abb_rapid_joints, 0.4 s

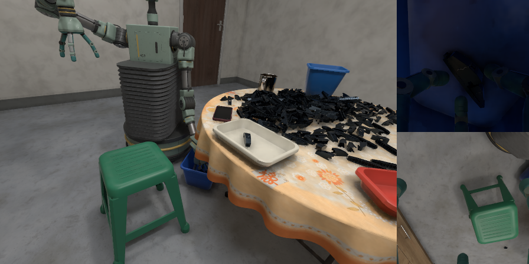R joints 117 36 -97 100 -106 117 115, 471 -170 775, 0 0 -100, 0 100 0, 142, tips 0 -82 147, 71 41 147, -71 41 147. L joints 9 2 44 36 141 52 -90, 226 408 31, -13 20 -97, 61 -76 -24, 45, tips 0 38 147, 21 -16 144, -22 -15 145. Torso joints 11. Camera 1227 538 900, -86 -15 -48, -21 98 5
T_ROB_R: MoveAbsJ [116.8,35.7,-96.7,99.8,-106.5,117.2,114.6], vmax, fine, tool0;
T_ROB_R: g_MoveTo 142.1;
T_ROB_R: Set_thumb [0.0,-81.8,146.7];
T_ROB_R: Set_index [70.7,40.8,146.7];
T_ROB_R: Set_middle [-70.7,40.8,146.7];
T_ROB_L: MoveAbsJ [8.9,2.4,43.6,36.5,140.5,51.9,-90.1], vmax, fine, tool0;
T_ROB_L: g_MoveTo 44.8;
T_ROB_L: Set_thumb [0.0,38.3,146.8];
T_ROB_L: Set_index [21.2,-15.5,144.4];
T_ROB_L: Set_middle [-21.7,-15.4,144.8];
Set_torso [11.5];

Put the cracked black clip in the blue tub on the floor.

T_ROB_L: MoveAbsJ [3.2,0.0,31.6,56.8,142.5,71.4,-93.8], vmax, fine, tool0;
T_ROB_L: g_MoveTo 61.4;
T_ROB_L: Set_thumb [0.0,39.3,146.9];
T_ROB_L: Set_index [33.2,-19.5,146.4];
T_ROB_L: Set_middle [-33.2,-19.5,146.8];
